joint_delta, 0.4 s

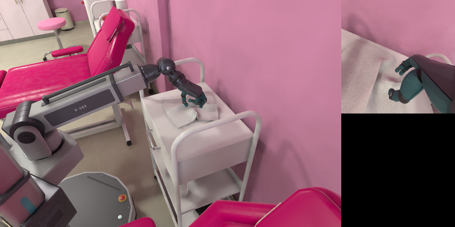R joints 46 101 86 -17 -68 27, 479 -503 820, -1 0 -100, 31 -95 0, 50, tips 15 15 122, 24 80 123, 6 80 123, -8 31 78, -18 32 70. Torso joints 412. Camera -300 -795 1453, 68 36 -63, 42 -90 -7

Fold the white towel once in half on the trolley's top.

R546503495637537275501t500500500i501500500m500500500r500500500l500500500
